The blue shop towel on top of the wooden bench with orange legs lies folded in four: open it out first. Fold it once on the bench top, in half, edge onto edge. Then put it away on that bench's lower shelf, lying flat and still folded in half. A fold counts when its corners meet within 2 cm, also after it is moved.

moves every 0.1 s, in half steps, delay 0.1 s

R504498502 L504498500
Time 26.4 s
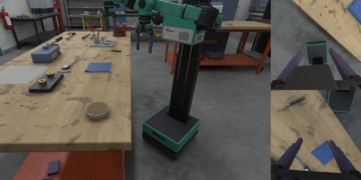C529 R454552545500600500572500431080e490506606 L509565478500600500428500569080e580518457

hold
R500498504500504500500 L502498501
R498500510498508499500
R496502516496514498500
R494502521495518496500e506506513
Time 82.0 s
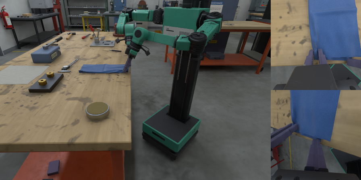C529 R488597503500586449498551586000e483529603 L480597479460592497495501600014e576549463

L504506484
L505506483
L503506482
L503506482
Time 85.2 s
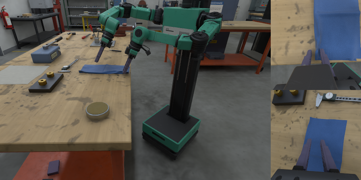C529 R435585486453585474492525597026e479519573 L480594473461592497495501600024e577548461

R423508456513508531500 L502468501500500500503
R430508459511506531500 L504478502
R448506468510506523500 L504488502
R469502481507504516500
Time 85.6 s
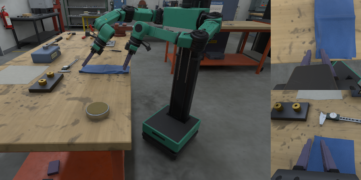C529 R421587478437576485493514599026e484523553 L481589473461592497495501600027e577546461

R486500492
R498500499
R504498502498500504500
R504498502 L502498501
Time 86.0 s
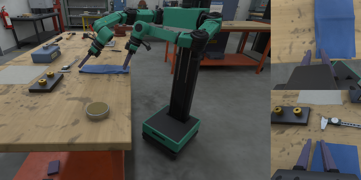C529 R416588475432572488494511599026e487526545 L481589473461592497495501600027e576545461

hold
hold
hold
R503506503500502500500 L504508502500502500500
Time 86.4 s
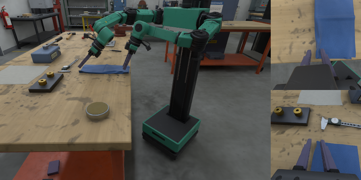C529 R416588475431571488494511599026e487526546 L481589473461592497495501600027e576545461

R503516503500506500500 L506518502500506500500
R503526503500508500500 L506528500500508500500
R503532503500508500500 L506532500500508500500
R500528504500506500500 L504528502500506500500
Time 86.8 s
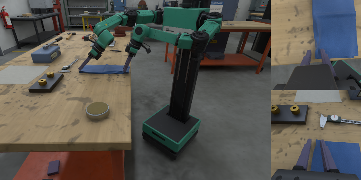C529 R416591475431572490498511599026e489528543 L481592473461592499499501600027e577547461

R503520503500504500500 L504520502499504502500
R503512503 L504514502
R504504502499500502494 L502508501500500500493
hold
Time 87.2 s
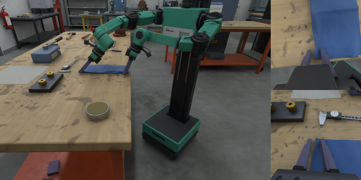C529 R416596475430571493501511599026e491532541 L481597473460592500502501600027e578549461

R503504503499500502488 L502504501502500496487
L503504499500500496500
R502502501501500503493 L503504499500500496493
R502502501501500503493 L501504498500500496493
